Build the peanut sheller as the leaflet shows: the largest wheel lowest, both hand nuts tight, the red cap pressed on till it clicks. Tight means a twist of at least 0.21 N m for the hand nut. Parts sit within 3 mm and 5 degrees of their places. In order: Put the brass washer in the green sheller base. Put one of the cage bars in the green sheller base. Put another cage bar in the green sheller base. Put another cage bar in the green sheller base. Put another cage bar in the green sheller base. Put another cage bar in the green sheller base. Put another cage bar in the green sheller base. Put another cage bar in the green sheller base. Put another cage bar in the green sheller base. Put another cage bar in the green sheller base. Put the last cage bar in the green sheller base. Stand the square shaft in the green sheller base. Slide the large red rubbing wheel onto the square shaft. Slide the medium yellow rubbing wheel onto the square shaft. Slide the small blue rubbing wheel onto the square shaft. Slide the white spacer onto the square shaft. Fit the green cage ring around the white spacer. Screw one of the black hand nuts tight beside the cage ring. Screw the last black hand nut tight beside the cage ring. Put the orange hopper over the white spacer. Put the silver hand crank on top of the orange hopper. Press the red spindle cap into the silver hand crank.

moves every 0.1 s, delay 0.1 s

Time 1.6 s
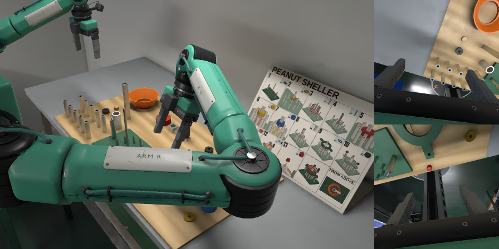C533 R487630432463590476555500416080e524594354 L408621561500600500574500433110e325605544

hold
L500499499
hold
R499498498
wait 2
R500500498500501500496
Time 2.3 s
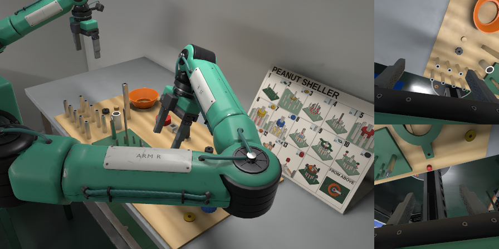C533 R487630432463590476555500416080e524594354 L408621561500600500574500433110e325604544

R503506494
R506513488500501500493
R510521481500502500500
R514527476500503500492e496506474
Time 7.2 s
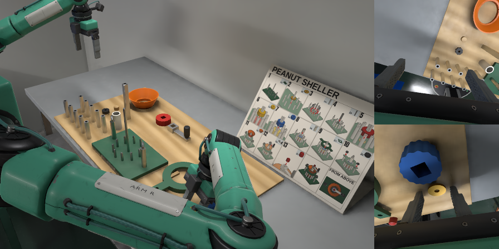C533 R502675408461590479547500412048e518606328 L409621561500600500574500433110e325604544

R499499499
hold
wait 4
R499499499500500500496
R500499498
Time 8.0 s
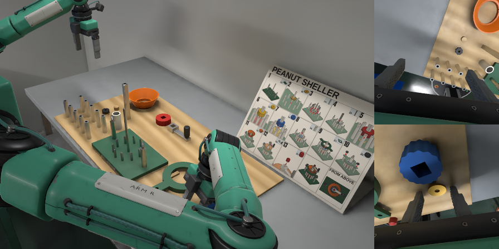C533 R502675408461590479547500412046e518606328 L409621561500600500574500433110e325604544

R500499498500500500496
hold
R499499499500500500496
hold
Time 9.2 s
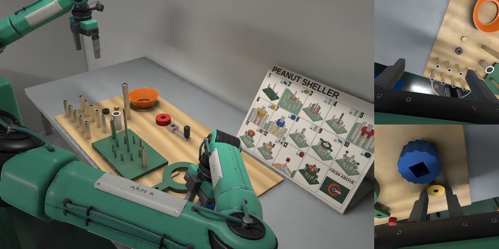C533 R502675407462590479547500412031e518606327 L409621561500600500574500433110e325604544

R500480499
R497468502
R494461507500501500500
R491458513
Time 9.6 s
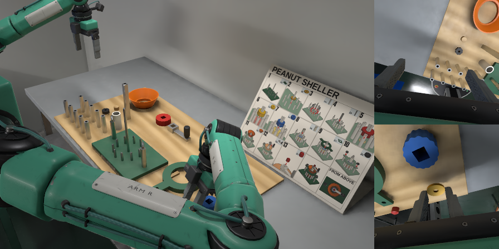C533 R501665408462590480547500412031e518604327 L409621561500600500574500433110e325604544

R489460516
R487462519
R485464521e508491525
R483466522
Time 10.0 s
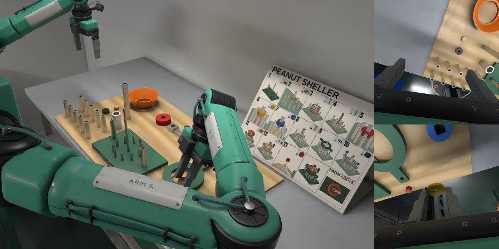C533 R497648416462590480547500412031e520601332 L409621561500600500574500433110e325604544

R482467523
R481469525
R480473526
R478479527
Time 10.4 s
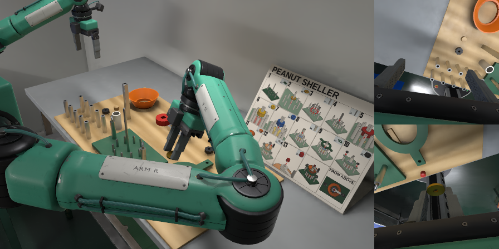C533 R490635426462590480547500412031e523597344 L409621561500600500574500433110e325605544

R476484529
R475488532
R473491535e500495544
R472493536
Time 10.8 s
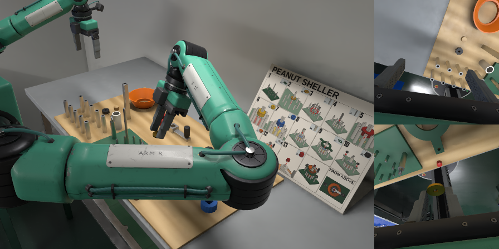C533 R480628440461590479547500412031e524595360 L408621561500600500574500433110e325605544

R472494535
R472494535
R472494534
R478495529
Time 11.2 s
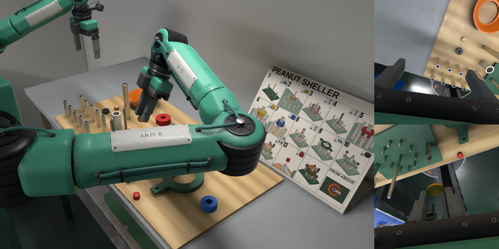C533 R469626454461590479547500412031e523594379 L408621561500600500574500433110e325605544

R485497521e493496526
R492498510
hold
hold
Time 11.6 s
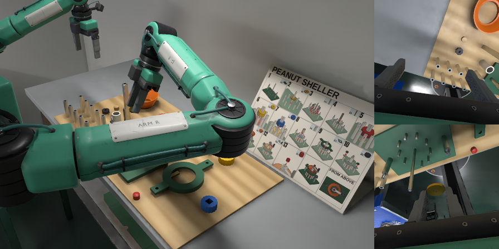C533 R462625464461590479547500412031e520592391 L408622561500600500574500433110e325604544

hold
R500499499
hold
R499499500
R496500502
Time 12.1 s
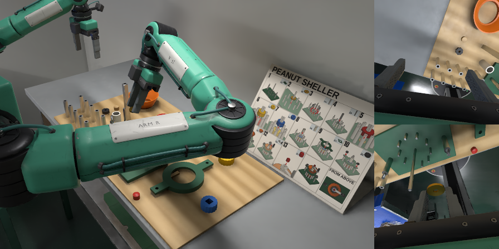C533 R462625464461590480547500411031e520592390 L408622561500600500574500433110e325605544

R493500506
R489501512
R485501516
R484502517500499500500
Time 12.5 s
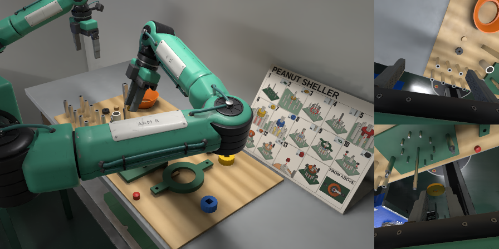C533 R460625467461590480547500412031e519592394 L408621561500600500574500433110e325605544

R485502515
R490504510
R495506504
hold
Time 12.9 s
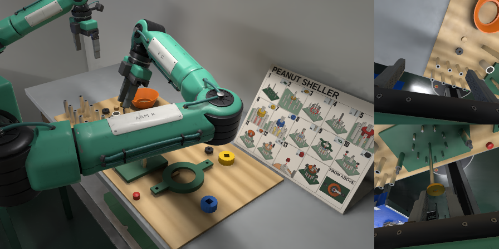C533 R454627474462590479548500412031e515593403 L408622561500600500574500433110e325605544

R500501499
hold
hold
hold
hold
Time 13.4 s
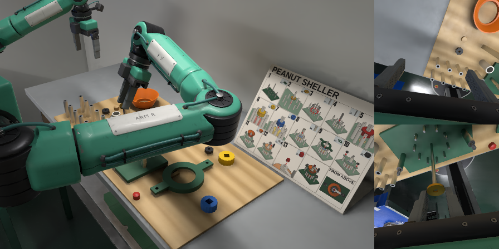C533 R453628474462590479547500412031e515594403 L408622561500600500574500433110e325605544

R500499498
hold
R500499498
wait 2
R500500498
R500501498
hold
R500501499
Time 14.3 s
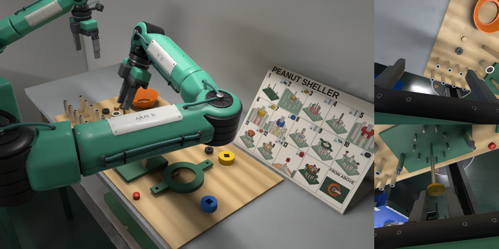C533 R453628474462590479547500412031e515594403 L408622561500600500574500433110e325605544

R500501499
R500502498
R500502498
R501501499
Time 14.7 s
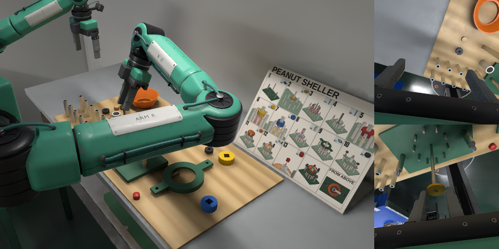C533 R453629474462590479547500412031e515594403 L408622561500600500574500433110e325605544

R500499499
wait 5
R500499499
R499499499
hold
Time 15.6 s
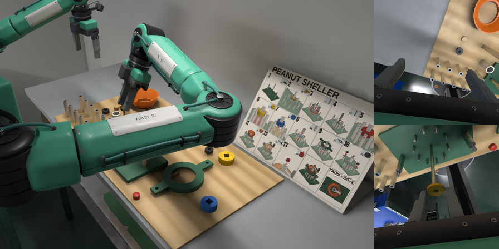C533 R454629474462590479547500412031e515595403 L408622561500600500574500433110e325605544

R499499499
hold
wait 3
R499500499
hold
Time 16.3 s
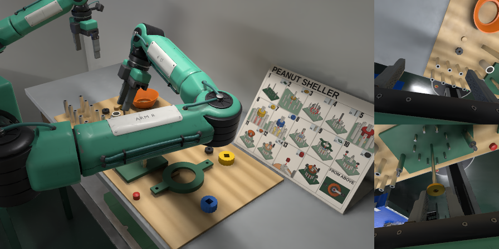C533 R453629474462590479547500412031e515595403 L408622561500600500574500433110e325605544

hold
R500500498
R500502498
R500502499
R500501499
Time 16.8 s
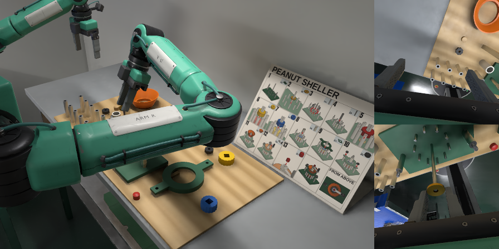C533 R453630474462590479547500412031e515595403 L408622561500600500574500433110e325605544

R500500499
R501500499
R501501499
hold
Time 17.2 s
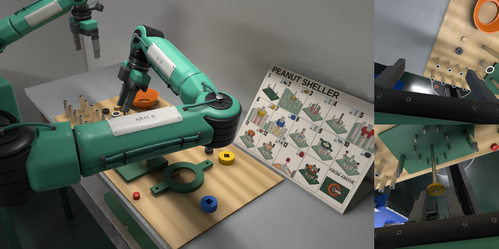C533 R453631474461590479547500412031e515595403 L408621561500600500574500433110e325605544

R500501499
R500501499
R501501499
R500501498
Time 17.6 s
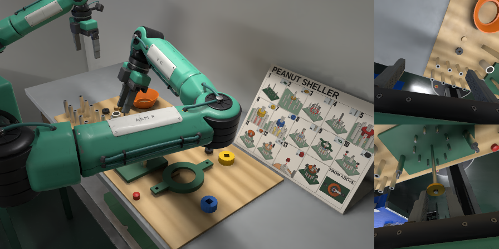C533 R453631474461590479547500412031e515596403 L408622561500600500574500433110e325605544

R500501498
R500501498
R500501499
R500503499
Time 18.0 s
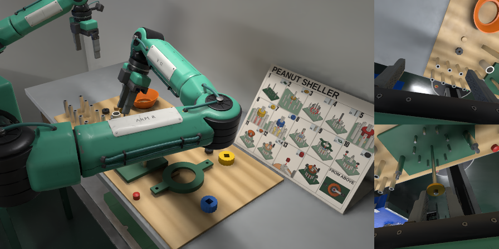C533 R453632474461590479547500412031e515596403 L408622561500600500574500433110e325605544

R500504499
R500505499
R500505499
R500505499
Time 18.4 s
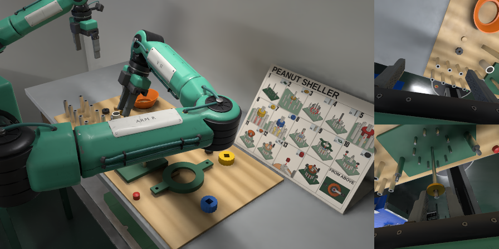C533 R453634474461590479547500412031e515597403 L408621561500600500574500433110e325605544

R501505499
R501505499
R500505499
R500505499
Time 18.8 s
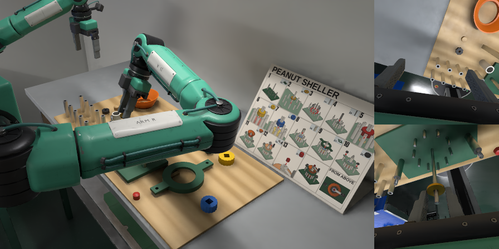C533 R453637474461590479547500412031e515599403 L408621561500600500574500433110e325605544

R500505499
R500505499
R500505498
R500505498
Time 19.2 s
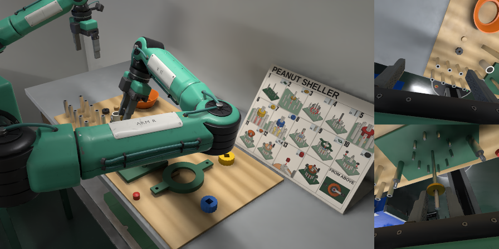C533 R453639474461590479547500412031e515600403 L408621561500600500574500433110e325605544

R500504497
R500504497
R500505498
R500505498
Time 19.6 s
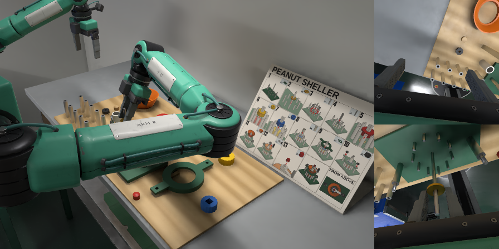C533 R453642474461590479547500412031e515601402 L408622561500600500574500433110e325605544

R500505498
R500505499
R500506499
R500506499
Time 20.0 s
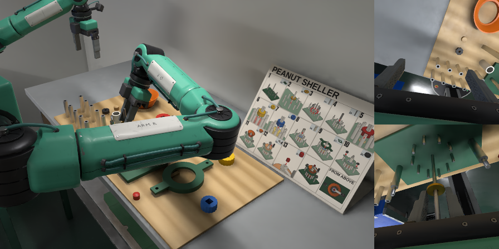C533 R453644474461590479547500412031e515603402 L408622561500600500574500433110e325605544

R500505499
R500505498
R500505498
R500505499
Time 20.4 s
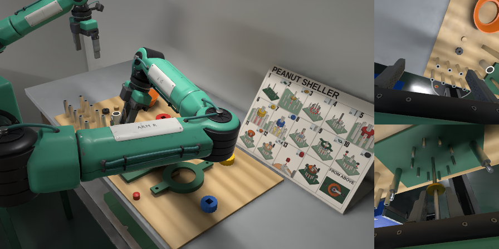C533 R453647474461590479547500412031e515604402 L408622561500600500574500433110e325605544

R501505499
R501505498
R501505498
R501506498
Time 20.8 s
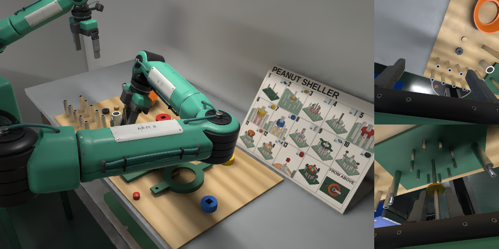C533 R453649474461590479547500412031e515605402 L408622561500600500574500433110e325605544

R501506498
R501505498
R500505498
R500505498
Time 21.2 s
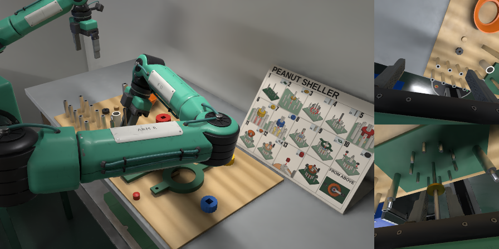C533 R453652474461590479547500412031e515607401 L408622561500600500574500433110e325605544

R500505498
R500505498
R500505498
R501505498
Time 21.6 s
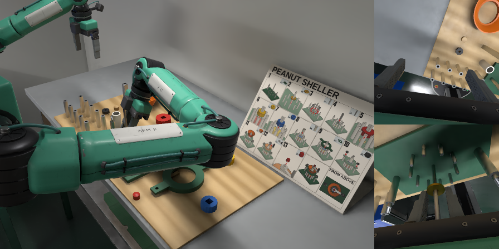C533 R453654474461590479547500412031e515608401 L408622561500600500574500433110e325605544

R501505498
R501505498
R500505498
R500505498
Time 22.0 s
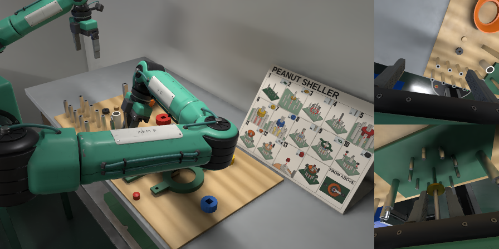C533 R453657474461590479547500412031e514609401 L408622561500600500574500433110e325605544

R500506498
R500506498
R500505498
R500505498
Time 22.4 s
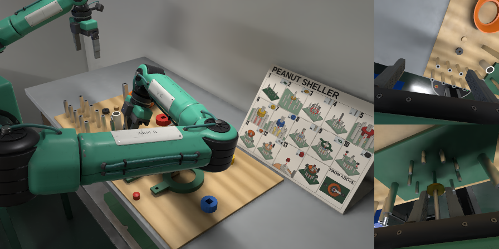C533 R453660474461590479547500412031e514611401 L408622561500600500574500433110e325605544

R500506498
R501506498
R501505498
R501505498e500500501
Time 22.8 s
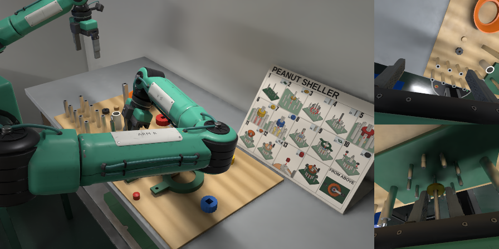C533 R453662474461590479547500412031e514612401 L408622561500600500574500433110e325605544

R501506498
R501505498
R500505498
R500499498
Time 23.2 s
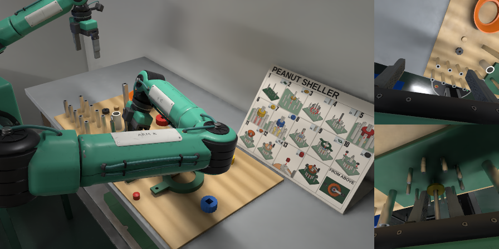C533 R453664474461590479547500412031e514612401 L408622561500600500574500433110e325605544

hold
hold
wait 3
R501499498500500500515
R501499498500500500511
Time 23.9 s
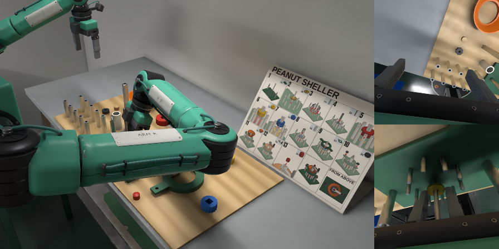C533 R453664474461590479547500412031e514612401 L408622561500600500574500433110e325605544

hold
hold
hold
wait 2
R500493499
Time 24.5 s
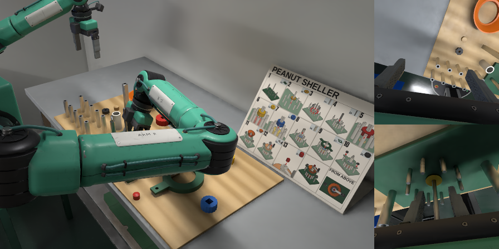C533 R453664474461590479547500412042e514612401 L408622561500600500574500433110e325605544

R501484500
R502473502
R502463503
R502457502
